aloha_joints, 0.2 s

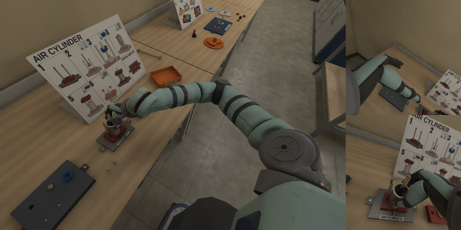R joints 57 56 -45 111 66 -84 114, 571 -159 87, 14 40 -91, 95 -32 0, 35, tips 13 14 105, 17 61 105, 3 61 105. L joints 75 73 -26 134 -151 105 -66, 481 153 353, 52 -74 -43, -70 -66 28, 81, tips 13 10 103, 18 -89 104, 3 -89 105. Torso joints 230. Base. Camera 255 17 596, 24 -54 -81, -85 -52 10
[1.305, 1.271, -0.447, 2.340, -2.628, 1.837, -1.144, 1.00, 0.013, 0.010, 0.103, 0.018, -0.089, 0.104, 0.003, -0.089, 0.105, 1.002, 0.979, -0.782, 1.930, 1.150, -1.473, 1.982, 0.43, 0.013, 0.014, 0.105, 0.017, 0.061, 0.105, 0.003, 0.061, 0.105, 0.230, 0.000, 0.000, 0.000]

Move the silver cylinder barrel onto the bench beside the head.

[1.305, 1.271, -0.446, 2.340, -2.628, 1.837, -1.144, 1.00, 0.013, 0.010, 0.103, 0.018, -0.089, 0.104, 0.003, -0.089, 0.105, 1.002, 0.979, -0.782, 1.930, 1.150, -1.474, 1.983, 0.24, 0.014, 0.031, 0.102, 0.017, 0.050, 0.103, 0.003, 0.055, 0.104, 0.230, 0.000, 0.000, 0.000]
